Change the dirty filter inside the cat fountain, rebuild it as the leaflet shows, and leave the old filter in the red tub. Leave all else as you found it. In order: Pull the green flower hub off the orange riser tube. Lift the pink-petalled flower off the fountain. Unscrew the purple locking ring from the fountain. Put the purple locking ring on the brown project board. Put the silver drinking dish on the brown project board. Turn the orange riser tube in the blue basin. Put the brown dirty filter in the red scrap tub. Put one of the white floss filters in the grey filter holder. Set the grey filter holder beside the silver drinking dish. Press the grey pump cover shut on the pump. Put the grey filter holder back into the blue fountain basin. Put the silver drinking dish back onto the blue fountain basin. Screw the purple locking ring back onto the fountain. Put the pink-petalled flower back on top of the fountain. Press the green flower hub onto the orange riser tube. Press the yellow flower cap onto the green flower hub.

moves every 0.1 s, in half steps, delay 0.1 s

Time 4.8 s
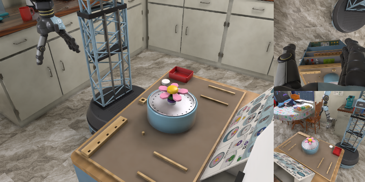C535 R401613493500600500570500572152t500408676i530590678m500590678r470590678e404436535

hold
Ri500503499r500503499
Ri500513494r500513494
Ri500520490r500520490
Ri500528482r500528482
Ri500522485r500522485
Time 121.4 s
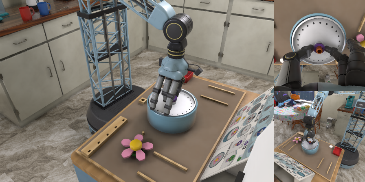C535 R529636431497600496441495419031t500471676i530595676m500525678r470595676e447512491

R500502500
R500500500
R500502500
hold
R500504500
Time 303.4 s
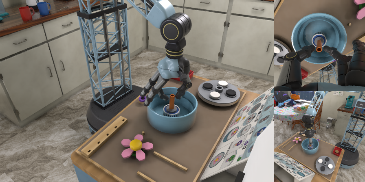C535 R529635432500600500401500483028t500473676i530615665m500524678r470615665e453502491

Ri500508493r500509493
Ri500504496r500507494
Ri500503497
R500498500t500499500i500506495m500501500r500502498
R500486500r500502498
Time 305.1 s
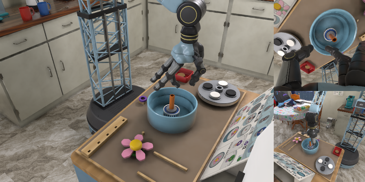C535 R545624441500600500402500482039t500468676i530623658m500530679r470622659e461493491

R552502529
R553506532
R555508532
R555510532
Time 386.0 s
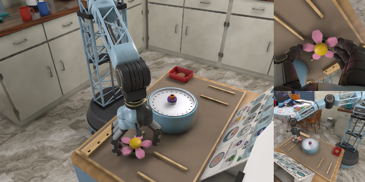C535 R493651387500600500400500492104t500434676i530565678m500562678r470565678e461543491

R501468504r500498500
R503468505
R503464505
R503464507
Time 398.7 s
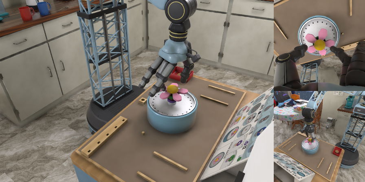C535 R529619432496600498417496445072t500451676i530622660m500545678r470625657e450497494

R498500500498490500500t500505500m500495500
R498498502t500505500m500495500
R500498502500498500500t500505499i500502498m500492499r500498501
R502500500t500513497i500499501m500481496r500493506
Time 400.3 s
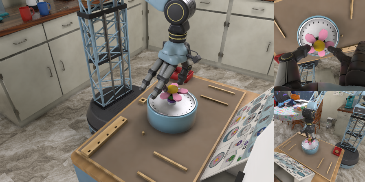C535 R529621431496600497420496441056t500459676i530623659m500538678r470624657e449498494

R500508500
R500508500
R500508500
R498508500
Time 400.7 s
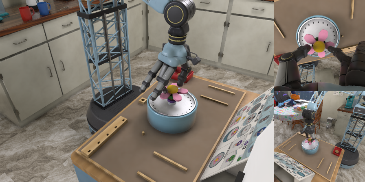C535 R529623431496600497419495441056t500459676i530623659m500538678r470624657e450499494

R500506500
hold
R500500502
hold
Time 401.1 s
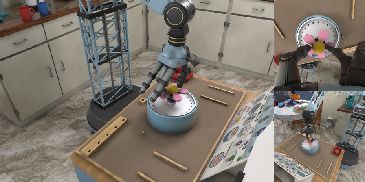C535 R529623431496600497420495441056t500459676i530623659m500538678r470624657e450499494

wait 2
Rt500502500i500502498m500498500
Rt500505500m500495500
hold
Rt500503499i500502498m500496499
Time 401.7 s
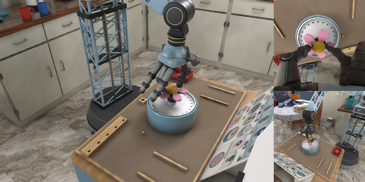C535 R529623431496600497420495441049t500462676i530622659m500534678r470624657e449499494

Rt500511498i500499500m500484496r500495504
Rt500501500i500503498m500498500r500501500
Rt500507499i500501499m500490498r500497503
Rt500499501i500505496m500505502r500503498
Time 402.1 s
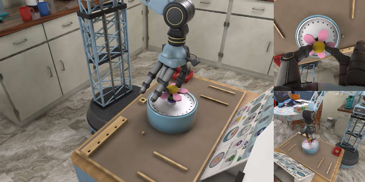C535 R529623431496600497420495441041t500465675i530621661m500529677r470623658e449499494

Ri500505496m500505501
Rm500506501
Rt500499500i500502498m500503500
Rm500500499
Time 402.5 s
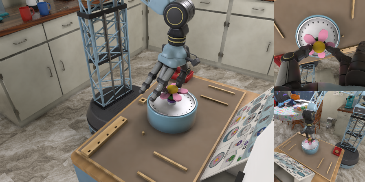C535 R529623431496600497420495441047t500465676i530623658m500534678r470624658e449499494

R502500500i500502498m500499500
R502502498
hold
R502502500
Rm500499500
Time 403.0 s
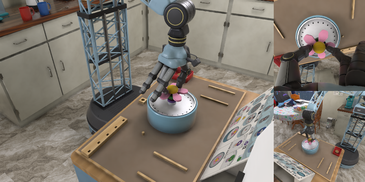C535 R529624431496600497419495441046t500464676i530623659m500534678r470624658e450499494

hold
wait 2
R500500500
hold
Rm500499500
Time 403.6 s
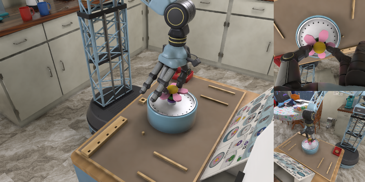C535 R529624431496600497420495441045t500465676i530622659m500533678r470624658e450499494

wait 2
Rt500502500i500502498m500498500
Rm500499500
Rt500503499i500500499m500495499r500499501
Rt500503499i500498501m500495499r500496503
Rt500503499i500497502r500495504
Ri500499501m500496499r500495504
Ri500501499r500493505
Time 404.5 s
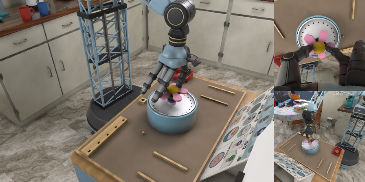C535 R529624431496600497420495441041t500466675i530615665m500531678r470620661e450499494

Rr500493505
Rr500494504
Ri500498501r500496503
Ri500496503
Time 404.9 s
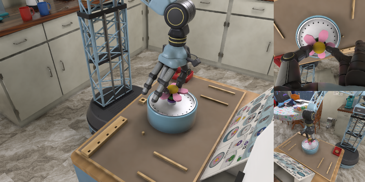C535 R529624431496600497420495441041t500467675i530616664m500531678r470612667e450499494

hold
Ri500496503
hold
hold
hold
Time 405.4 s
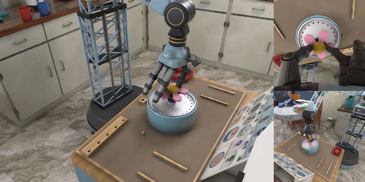C535 R529624431496600497420495441041t500467675i530611668m500531678r470611668e450499494

R500498500
R500496500
hold
R500496502
R500496500
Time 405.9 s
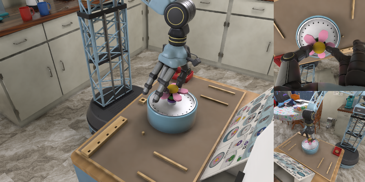C535 R529623431496600497420495441041t500467675i530611668m500531678r470611668e450499494

R500494500
R500494500
hold
hold
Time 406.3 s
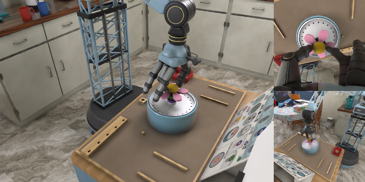C535 R529622431496600497420495441041t500467675i530611668m500531678r470611668e450498494

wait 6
R500498500
R500494500
R500490500
R500488500
R500488500
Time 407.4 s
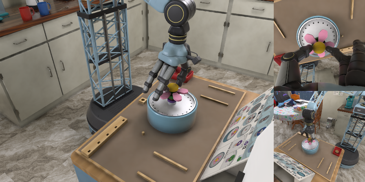C535 R529621431496600497420495441041t500467675i530611668m500531678r470611668e449498494

R500488500
R500488500
R500488500
R502490500
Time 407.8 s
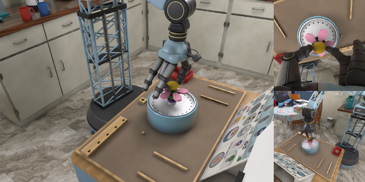C535 R529619431496600497419495441041t500467675i530611668m500531678r470611668e449496495

R502490502
R502490502
R500488500
R500492500
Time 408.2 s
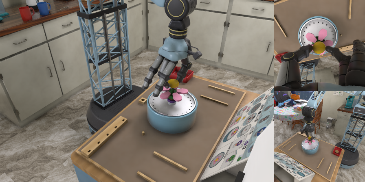C535 R529617431496600497419495441041t500467675i530611668m500531678r470611668e449495495

hold
hold
R500498500
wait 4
Rt500505499i500499500m500492498r500498501
Rt500507498i500496502m500489497r500495503
Ri500493504r500493504
Rt500507499i500492505r500492505
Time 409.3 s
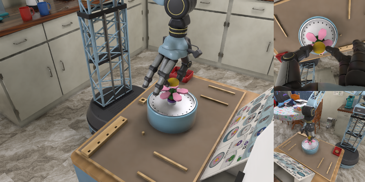C535 R529616431496600497419495441039t500467675i530609669m500530677r470608669e449495495

Ri500492505m500489498r500492505
Ri500492504r500493504
hold
hold
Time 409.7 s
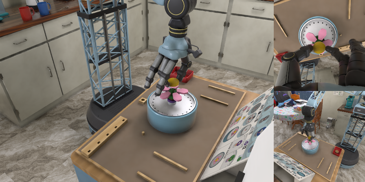C535 R529616431496600497420495441039t500467676i530599674m500530678r470599675e449495495

Ri500497501m500489497r500498500
hold
Ri500498501r500498501
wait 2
R505498507502500498500
R508494512505498495500
R511490518506498491500
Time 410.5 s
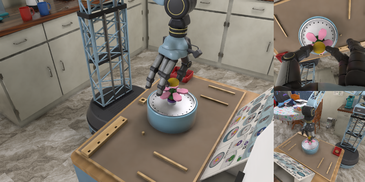C535 R530616432497600498420497441039t500467676i530595676m500530678r470595676e448495495

R513490521506500491500
R514492525508500489500
R516492525510500488500
R516494527510500488500
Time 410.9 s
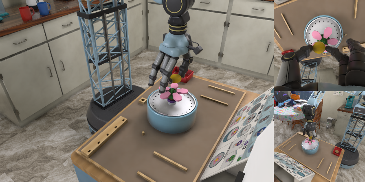C535 R533614437504600503420505440039t500467676i530595676m500530678r470595676e444496496

R517496527510500488500
R521498528511500486500
R519500528511500486500
R517500527511500486500
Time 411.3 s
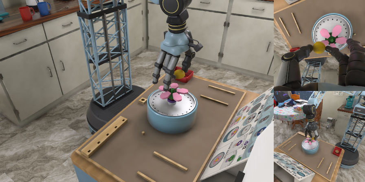C535 R537613442513599510421516441039t500467676i530595676m500530678r470595676e440499496

R516502527510500488500
R514502525508500487500
R515500521508500489500
R511502518508500491500
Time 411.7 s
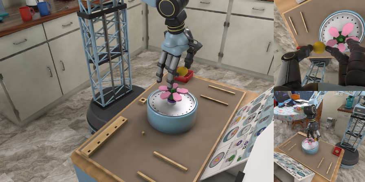C535 R540613448522596516423527442039t500467676i530595676m500530678r470595676e435503496

R509502516505500493500
R506500511503500494500
hold
hold
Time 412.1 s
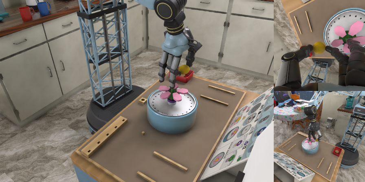C535 R542613450526595519424532443039t500467676i530595676m500530678r470595676e434505496

hold
hold
R500500500
hold
hold
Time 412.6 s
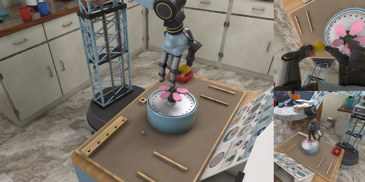C535 R542613450526595519424532443039t500467676i530595676m500530678r470595676e434505496

R500502500
R500504502
R500504502
R500504500
hold
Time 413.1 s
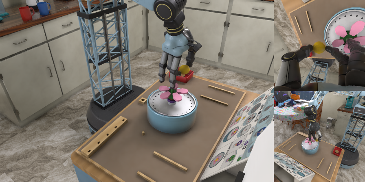C535 R542614450526595519424532443039t500467676i530595676m500530678r470595676e434506496

R500504500
hold
hold
R500502500
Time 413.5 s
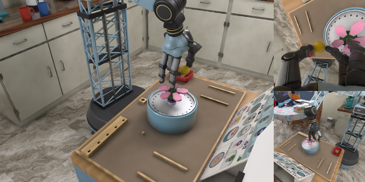C535 R542615450526595519424532443039t500467676i530595676m500530678r470595676e434506496

hold
hold
R500502500
R502504500
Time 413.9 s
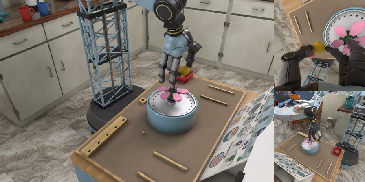C535 R542615450526595519424532443039t500467676i530595676m500530678r470595676e434506496

hold
R500504502
hold
R500504500
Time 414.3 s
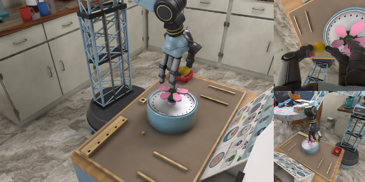C535 R542615450525595518424531443039t500467676i530595676m500530678r470595676e434506496

hold
R502504500
hold
R500506500
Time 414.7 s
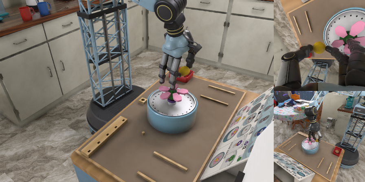C535 R542615450525595518424531443039t500467676i530595676m500530678r470595676e434506495

hold
R500500500500500500500
R500500500502500498500
hold
hold
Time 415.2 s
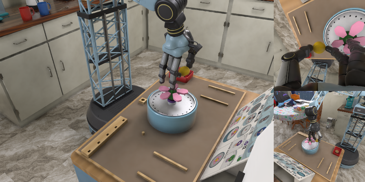C535 R542615450525595518424531443039t500467676i530595676m500530678r470595676e434506495

hold
hold
hold
R500502502
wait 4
R500494500504500499500
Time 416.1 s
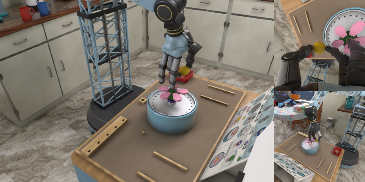C535 R542615450525595518424531443039t500467676i530595676m500530678r470595676e434506496

R500486500
R498486498
R497492495500500502500
R493498493497500508500
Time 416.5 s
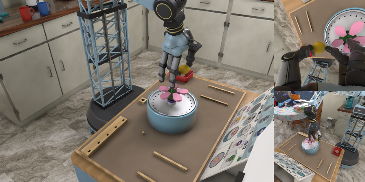C535 R541613450525595519424532443039t500467676i530595676m500530678r470595676e434505496

R492500486494500509500
R489498482492500511500
R486498477492500513500
R484500473492500513500
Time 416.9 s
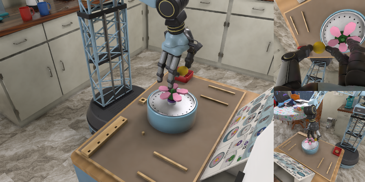C535 R539613446518597515422524442039t500467676i530595676m500530678r470595676e438502495

R485502471490500512500
R483502471490500512500
R481502472489500514500
R483504473492500513500
